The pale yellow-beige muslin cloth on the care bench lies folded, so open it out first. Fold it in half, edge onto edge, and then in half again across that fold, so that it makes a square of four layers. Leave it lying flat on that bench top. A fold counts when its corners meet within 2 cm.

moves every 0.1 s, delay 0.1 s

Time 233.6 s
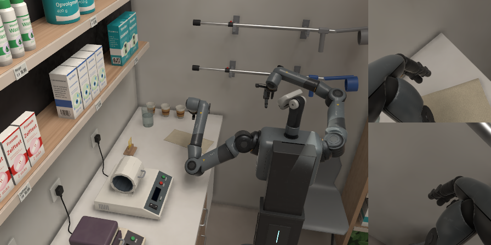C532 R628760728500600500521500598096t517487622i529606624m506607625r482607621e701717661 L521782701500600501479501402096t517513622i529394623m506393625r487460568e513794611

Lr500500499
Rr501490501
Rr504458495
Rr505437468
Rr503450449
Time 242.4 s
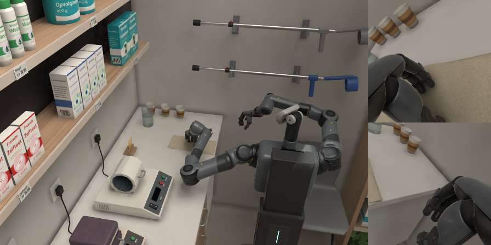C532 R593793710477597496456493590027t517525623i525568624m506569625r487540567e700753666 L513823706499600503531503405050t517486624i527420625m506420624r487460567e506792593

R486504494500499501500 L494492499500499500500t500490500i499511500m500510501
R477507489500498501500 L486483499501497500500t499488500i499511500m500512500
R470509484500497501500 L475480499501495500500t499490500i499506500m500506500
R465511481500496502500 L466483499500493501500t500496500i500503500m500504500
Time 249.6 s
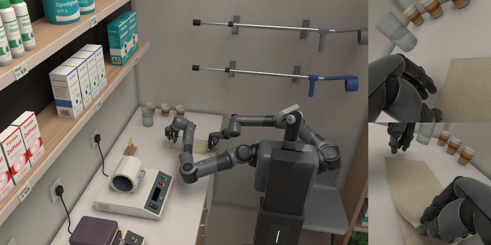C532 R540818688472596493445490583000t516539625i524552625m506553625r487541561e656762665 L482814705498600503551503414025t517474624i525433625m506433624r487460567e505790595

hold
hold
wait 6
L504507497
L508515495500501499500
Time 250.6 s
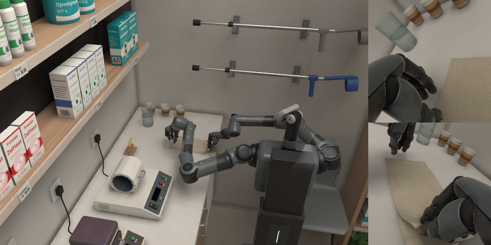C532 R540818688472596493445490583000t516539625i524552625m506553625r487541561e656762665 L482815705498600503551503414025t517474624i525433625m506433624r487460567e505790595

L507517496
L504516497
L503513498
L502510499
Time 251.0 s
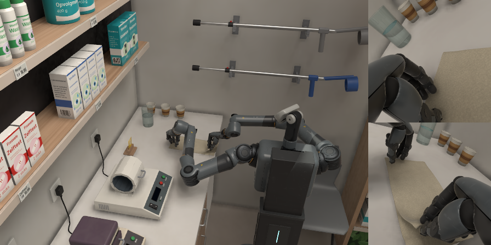C532 R540818688472596493445490583000t516539625i524552625m506553625r487541561e656762665 L484821703499600503550503414025t517474624i525433625m506433624r487460567e507792592

hold
L500504499
hold
hold
Lt501498500i500504500m500503500
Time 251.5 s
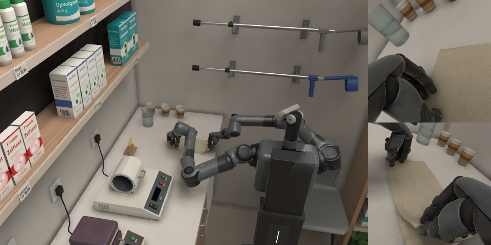C532 R540818688472596493445490583000t516539625i524552625m506553625r487541561e656762665 L485823703499600503550503413024t516473623i525433625m506433624r487460567e507793591

Lt500496500i499506500m500505500
Li499506500
Lt500496500i499506500m500505500
Lt501496500i499506500m500505500
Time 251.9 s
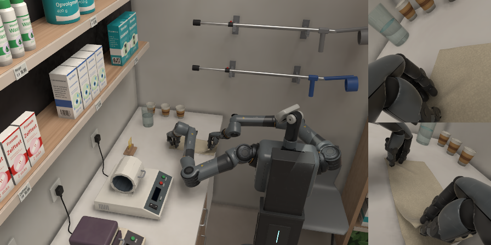C532 R541818688472596493445490583000t516539625i524552625m506553625r487541561e656762665 L485823703499600503550503413017t516471623i525439625m506437625r487460567e507793591

Lt501496500i499507499m500505500
Lt501496500i499507499m500505500
Lt500495500i499506500m500505500
Lt500495500i500505500m500505500
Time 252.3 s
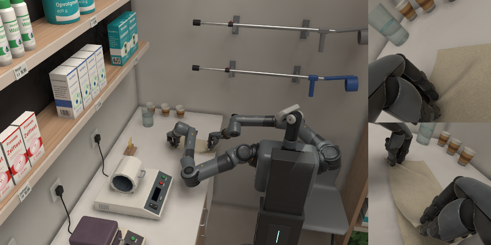C532 R541818688472596493445490583000t516539625i524552625m506553625r487541561e656762665 L485823703499600503550503413006t516468624i524447625m506443625r487460567e507793591

Lt500495500i500505499m500505500
Lt501494500m500506500
Lt501499500m500506500
Lt501495499i500503499m500502499r500500499
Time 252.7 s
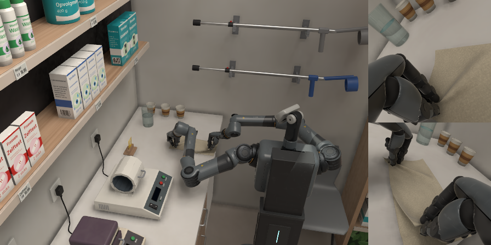C532 R541818688472596493445490583000t516539625i524552625m506553625r487541561e656762665 L485823703499600503550503413000t516465624i524450625m506449626r487460567e507793591

Lt501493498i500504499m500502498r500500497
L499504500
L499500501r500500497
L500496501r500500498
L500491501r500499498
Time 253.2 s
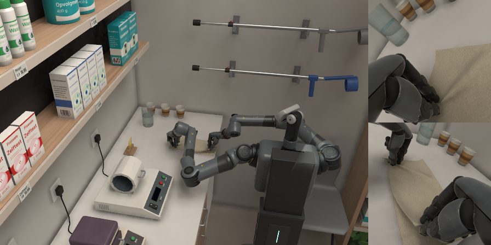C532 R540818688472596493445490583000t516539625i524552625m506553625r487541561e656762665 L485823703499600503550503413000t516465624i524450625m506450625r487460564e507793592

L502487500
L504488500
L505490500
hold
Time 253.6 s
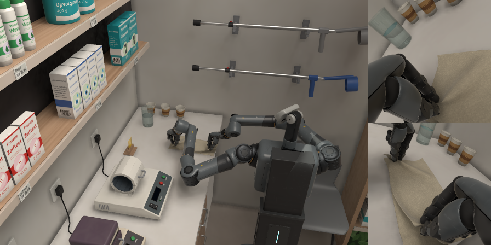C532 R540818688472596493445490583000t516539625i524552625m506553625r487541561e656762665 L485818703499600503550503413000t516465624i524450625m506450625r487459562e507792592

L501499500
hold
Lr500500499
hold
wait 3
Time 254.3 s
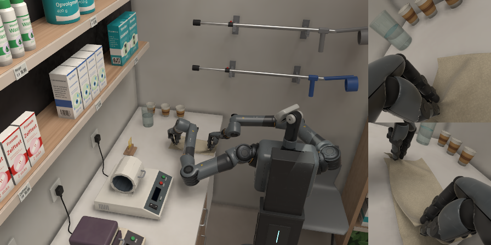C532 R540818688472596493445490583000t516539625i524552625m506553625r487541561e656762665 L486817703499600503550503413000t516465624i524450625m506450625r487459561e507792592

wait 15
R501493503 L501492503
R502485505501500500500 L502485506
R503481508502501501500e503486499 L503480509e494489511
R504479510503501501500e503481498 L503478511
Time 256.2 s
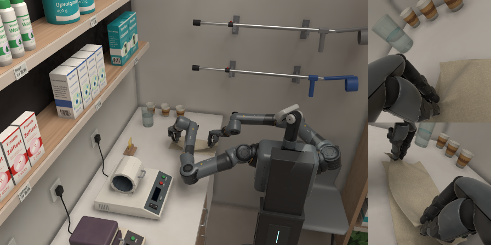C532 R541814690471596494445489583000t516539625i524552625m506553625r487541561e656761665 L487813705499600503550503413000t516465624i524450625m506450625r487459561e506791594

R505478514504500501500e504480498 L504477515
R505477518504500501500e504479497 L505477519
R507479522504501501500e505484498 L506479523500499501500
R508480525505501502500 L507480526501498501500
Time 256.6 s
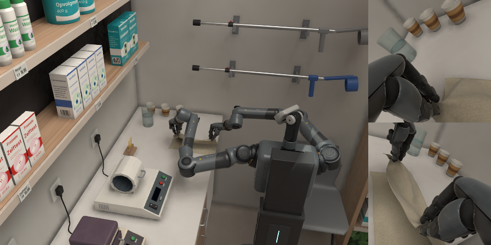C532 R543804697470595500446483583000t516539625i524552625m506553625r487541561e658752664 L488803712499600503550503414000t516465624i524450625m506450625r487459561e503785601

R509483528507501502500 L508482530
R510486531508502502500 L509485533
R510491533508502502500 L509491535501499501500
R510495535508502502500 L509496536
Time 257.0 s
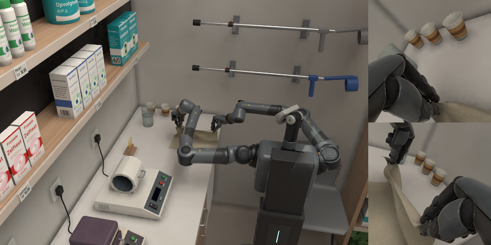C532 R547797710467594511449473582000t516539625i524552625m506553625r487541561e661749664 L492796725498600503552504414000t516465624i524450625m506450625r487459561e501777614

R511501535508502503500 L510501537502499500500e504470525
R511506535508501503500 L510505536502499500500
R511511533508501502500 L509511534502499501500
R509515530507502502500 L508515533502499501500
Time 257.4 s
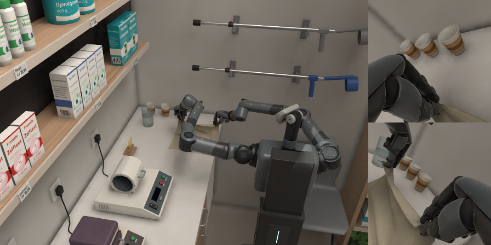C532 R551798726465591522452462579000t516539625i524552625m506553625r487541561e663751665 L496798741497600504553505415000t516465624i524450625m506450625r487459561e503763626

R508519528507502502500e499519503 L507519529
R508522525506501502500 L507521525502499500500e524464528
R507523520505501502500 L506523522e525472528
R505523517504501501500 L506524518501500501500
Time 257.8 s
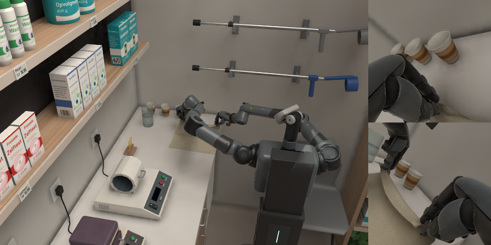C532 R555807738463587531454453576000t516539625i524552625m506553625r487541561e662758666 L499806753497600505555506416000t516465624i524450625m506450625r487459561e512747638

R503523513503501501500 L504525513
R503523510503501501500 L503525510501500500500
R502519508 L503522508
R502516505501500500500e499516500 L502517505
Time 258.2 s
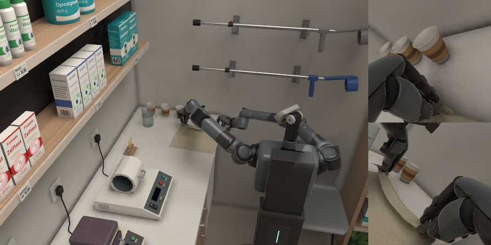C532 R556817744462585536456449574000t516539625i524552625m506553625r487541561e660765666 L500817759496600506555507417000t516465624i524450625m506450625r487459561e521741649

R501509503501500500500 L501510502
hold
hold
hold
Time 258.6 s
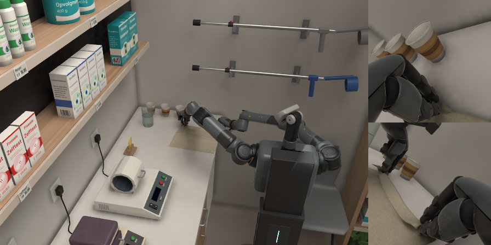C532 R557821745462585536456449573000t516539625i524552625m506553625r487541561e659769666 L501820760496600506555507417000t516465624i524450625m506450625r487459561e523741652

hold
R501500500
hold
hold
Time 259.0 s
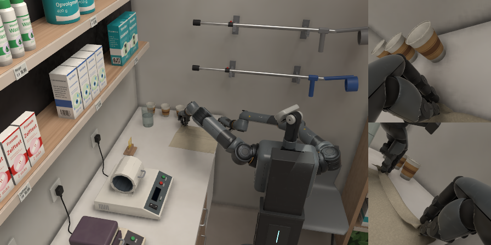C532 R557821745462585536456449574000t516539625i524552625m506553625r487541561e660769666 L500820760496600506555507417000t516465624i524450625m506450625r487459561e523741652

hold
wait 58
R500499500501498500500 L501500500500507502500
R500499500502496499500 L501499500500514504500
R501500500503496499500 L501499499500516504500
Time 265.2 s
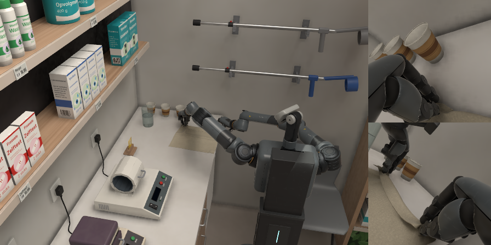C532 R557820745461585536454448572000t516539625i524552625m506553625r487541561e660769666 L501820760494600506548508413000t516465624i524450625m506450625r487459561e522742651

R500500500503496499500e504504502 L501500499501516504500
R500500500502496499500 L501500500501517504500
R500499500502496499500 L501500500500517505500
R501499500502495499500e504501501 L501499500500516505500
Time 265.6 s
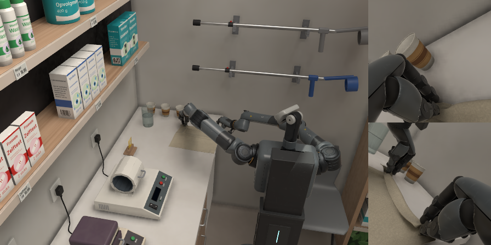C532 R557821745461584537449446567000t516539625i524552625m506553625r487541561e661770667 L501820760490599509524511404000t516465624i524450625m506450625r487459561e520743648

R501500500502495499500 L501500499500516504500
R501500500503496499500 L501500499500516504500
R500500499503496499500e502503501 L501500500501517504500
R500500500502495499500 L500499500500517504500
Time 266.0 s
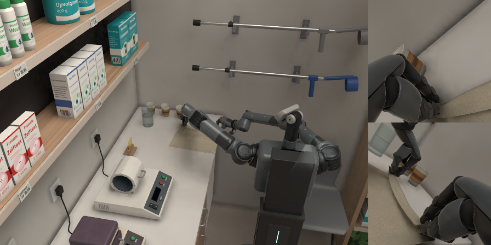C532 R557820745460583538443445561000t516539625i524552625m506553625r487541561e661770667 L501820760486598513499513401000t516465624i524450625m506450625r487459561e518744647

R500500501502495500500e502506500 L500500499500516505500e499504500
R500498500503496500500e505513501 L501500499500516505500e501500501
R501499500502496499500 L501499499500517505500
L501500499500517505500
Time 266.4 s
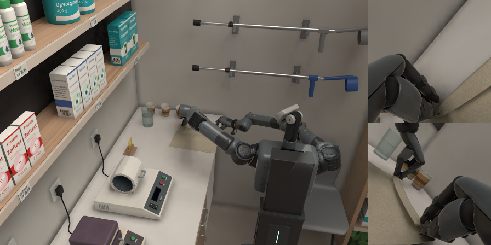C532 R556820745458583538439444555000t516539625i524552625m506553625r487541561e663773667 L501820760483597517474512404000t516465624i524450625m506450624r487459561e517745647

L501500499500516504500
L501499500500510502500
R500500499501500500500 L501499500500504501500
R501500499
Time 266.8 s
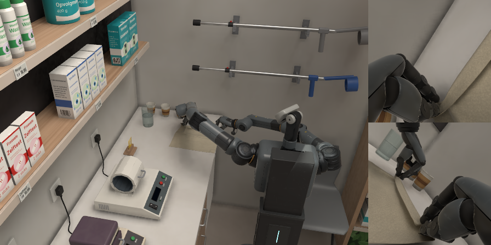C532 R556820745458583538438444554000t516539625i524552625m506553625r487541561e664777667 L501820760482596521456511411000t516465624i524450625m506450624r487459561e518746649

hold
hold
hold
R499494498498502501500 L500494499
R499488497495505502500 L499487497e499495495
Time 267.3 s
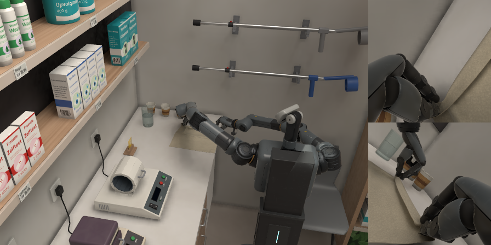C532 R557820745458582538438443554000t516539625i524552625m506553625r487541561e664776667 L501820760482596521455511411000t516465624i524450625m506450624r487459561e518746649

R499482495495507502500 L498481494e497494491
R498480492495507502500 L497479492
R497477491495507502500 L497478490
R497477489494508502500 L497477488
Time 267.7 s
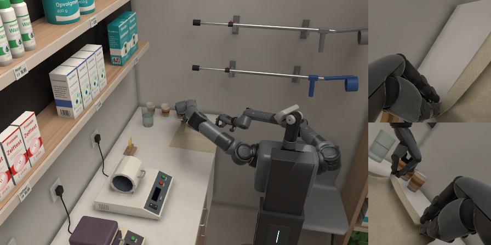C532 R556814743459584536445445563000t516539625i524552625m506553625r487541561e664767668 L501813758482596521455511411000t516465624i524450625m506450624r487459561e517745645

R495476485494507502500 L496478484
R494477482495506502500 L495479481
R493479479495504500500 L494481478
R493481477494501499500 L493482476499499500500
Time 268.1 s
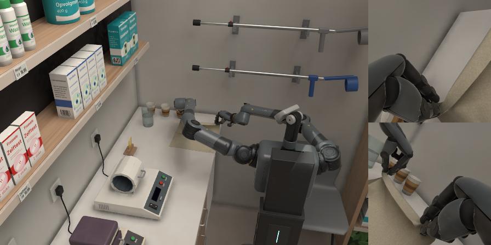C532 R554804737459585534454449573000t516539625i524552625m506553625r487541561e665760667 L499803752482596521455511411000t516465624i524450625m506450624r487459561e508753634

R492484475493500499500 L492485474499494498500
R492487473493499499500 L492488472498488496500
R491492471494499498500 L491492470498485496500e495516474
R490496470494499498500e495491497 L490496469498484496500
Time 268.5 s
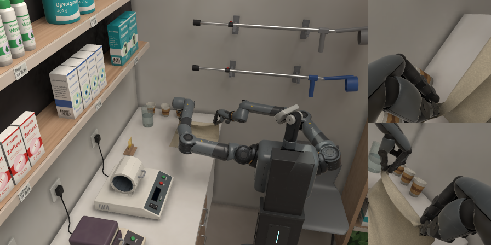C532 R550797726461588526454457578000t516539625i524552625m506553625r487541561e664755666 L496796741483597519464511407000t516465624i524450625m506450624r487459561e502766623

R490501470493499499500 L490501469498484496500e497518475
R490505471493499499500 L491505470498484495500e499518474
R491511473493499498500 L492512472498485495500
R492513475494499498500 L492514474498485496500
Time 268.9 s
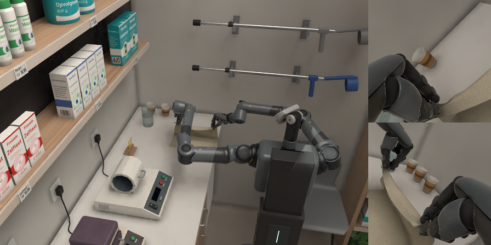C532 R546797712462591516452466581000t516539625i524552625m506553625r487541561e662752665 L491796727485598513489511401000t516465624i524450625m506450624r487459561e501774611

R492516477494499499500 L493516476498485496500e503522481
R493519479493499499500e492499497 L494519478498485496500e504522484
R495520483493499499500e494502498 L494522482499484496500
R495521486494499498500e495516501 L495523485499484496500
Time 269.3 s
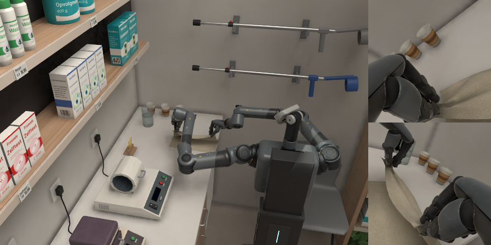C532 R542804702464593507450475583000t516539625i524552625m506553625r487541561e659753665 L488803716489599508512509401000t516465624i524450625m506450624r487459561e502782602

R496521488494499498500e495525503 L496521488498485495500
R497519491493500499500e496522502 L497520491498485495500
R498518494493500499500e497520501 L498519493498484496500
R498515495494499499500e497522501 L498516494499485496500
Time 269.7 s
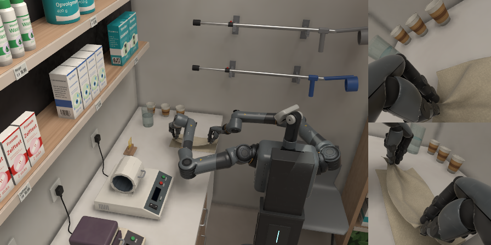C532 R541813696466594497449484585000t516539625i524552625m506553625r487541561e657761665 L486813711495600504536506407000t516465624i524450625m506450624r487459561e504785597

R500510497e500516501 L499510496499490498500
R500504499499500500500
R500500500
hold
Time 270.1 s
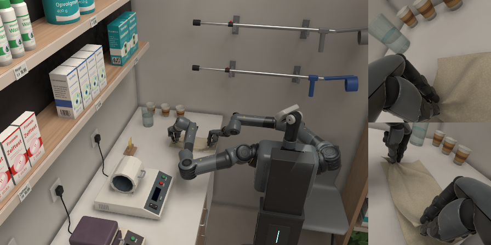C532 R540818694467594491448490585000t516539625i524552625m506553625r487541561e657767665 L486818709498600502550503413000t516465624i524450625m506450624r487459561e504786597

hold
R501503500 L499503499
R502507499501499499500e499496500 L498507498500499499500
R503510499501498498500e499496500 L498509498500498499500
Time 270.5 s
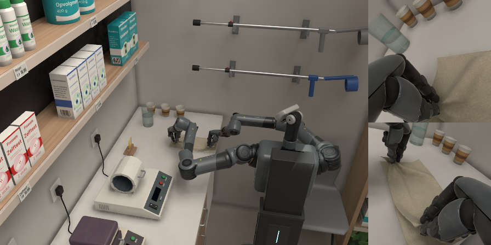C532 R540819694467594492448490585000t516539625i524552625m506553625r487541561e657768665 L486819709498600502550503413000t516465624i524450625m506450624r487459561e504786597

R503510499501498498500e499497500 L498508498
R502509499501498499500e498497500 L499507498
R502507499e499496500 L499507498500499501500
R501504500e500495499 L500504499
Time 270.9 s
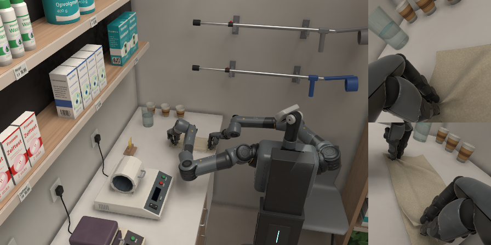C532 R541823694470595492446490583000t516539625i524552625m506553625r487541561e656766665 L485822708499600502552502414000t516465624i524450625m506450624r487459561e504787596

R501504500e499500500 L500503500
hold
hold
hold
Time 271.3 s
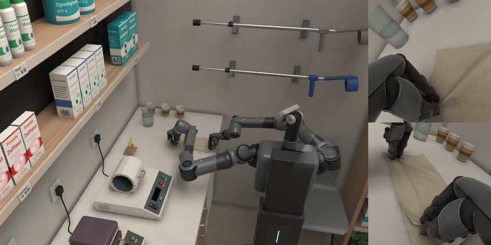C532 R542824694470595492446489583000t516539625i524552625m506552625r487541561e656765665 L485823708498600502552503415000t516465624i524450625m506450624r487459561e504787595

hold
R500502499t501504499i500499500m500501500r500500501e498494499 L500502500t501496499i500500499m500498500r500500501
R501502498t500494499i501508500m500509500r500499503 Lt501503499i501491501m500490500r500501503
R501502498t500486499i501515500m500515500r500499505 Lt501509499i502484501m500483500r500501505
R501502498t500485499i502516499m500515500 L499502500t501511500i502482501m500485500r500501505
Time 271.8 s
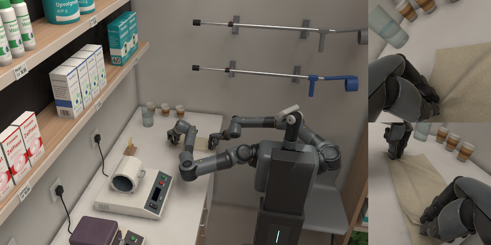C532 R542824694470595492445489583000t516539624i524554626m506555624r487541563e656763665 L485823708498600502552503415000t516465624i524450625m506447624r487459562e504787595

R501501498t500488500m500513501e501493499 Lt500511500i502482499r500500503
R501501498t500491500m500509500 L499502500i501485498
R501501498t500492500m500504500 Li501490497
R501501498t499492500m500499500 Lt500505501i500496499m500499500
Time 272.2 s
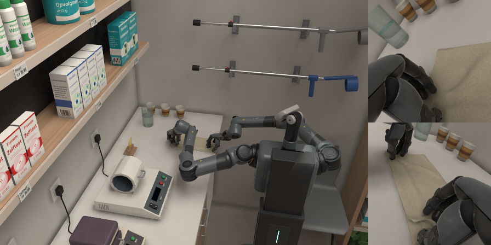C532 R542824693470595492446489583027t517527623i526569625m506572624r487540566e656762665 L485823708498600502552503415026t517474623i526431624m506432624r487460567e504787595

R502501498t499493501m500497500 Lt500501501i500497501
Rt499501501i500498500m500499500 L499501499t501492499i500502501m500503499r500500499
R500501499t500510499i500495499m500498499r500500498 Lt502482496i499508500m500508498r500500497
R500501499t501516496i499492498m500495498r500500497 Lt502475492i499512498m500511496
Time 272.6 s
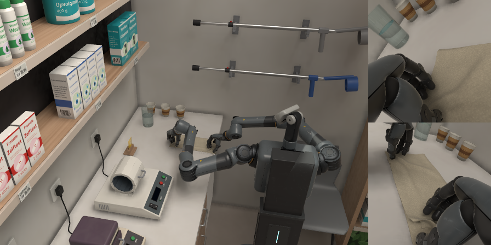C532 R543824692470595492446490583030t518524623i526569625m506571624r487540566e657761665 L485823707498600502552503415029t517474623i526426624m506432624r487460567e504787595

R500501500501500500500t501515496 Lt501483495r500500497
Rt500504500i500498500m500498500r500500497 Lt500496500i500503500m500503500r500500497
Rt499487504i501507502m500503502r500500503 Lt499506503i500499501m500499502r500500497
Lt499508503r500500497
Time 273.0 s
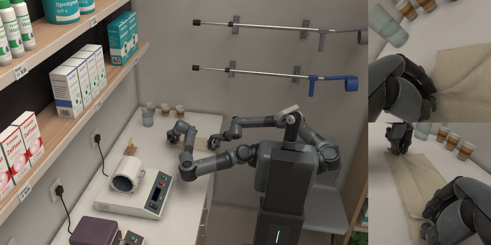C532 R543824692470595493446489583009t518539620i525562623m506566623r487540563e657761665 L484824707498600502552503415000t518454618i525436623m506442621r487460563e504787595

Lt499507503i500499501r500500497
Rt499493500 Lt499505502i500498501m500499501r500499498
Rt499494500
Rt499494500 Lt500503501r500499501
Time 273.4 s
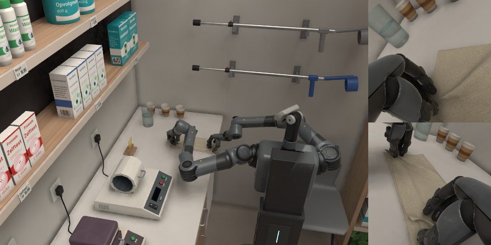C532 R543824692470595493446489583026t518527623i526569625m506570625r487540567e657761665 L484823707498600502552503415007t517462622i525435624m506441623r487459559e504787595

Rt499495501 Lr500500502
R499500500t499495501 Lt500503501m500499501r500500502
R499497500 L500501500t500507501i500496500m500495501r500501503
R498493501t499496501 Lt500515501i501492500m500488501r500501504
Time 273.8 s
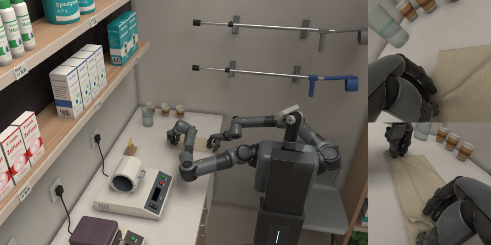C532 R543824692470595493446489583030t517523623i526569625m506570625r487540567e657761665 L484823707498600502552503415010t517464622i525434624m506440624r487459561e504787595

R496492503500499502500t499500500 Lt500519502i501490501m500484501r500501505
R494494505499499504500t500503500e499501500 Lt500518501m500486501r500500504
R493497506499500505500e497503500 Lt500515500m500490500
R493499506499500505500e499505500 Lt500511500m500497500
